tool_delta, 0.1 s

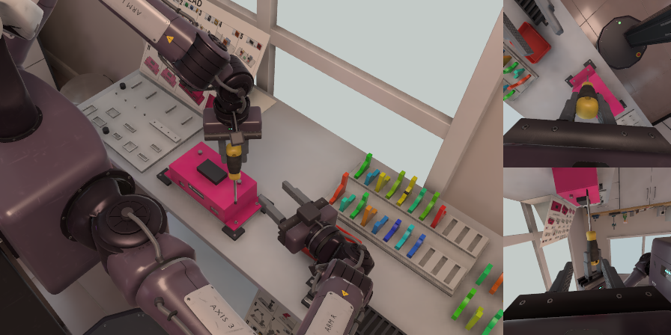R 47 801 585, -60 6 79, -80 -3 -60, 50. L -38 785 673, 0 100 -1, -100 0 -5, 31. Base. Camera 1038, 0 77 63, 100 0 0

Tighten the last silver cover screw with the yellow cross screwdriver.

R497497541504500498500 L473497486501500462469 B500500500
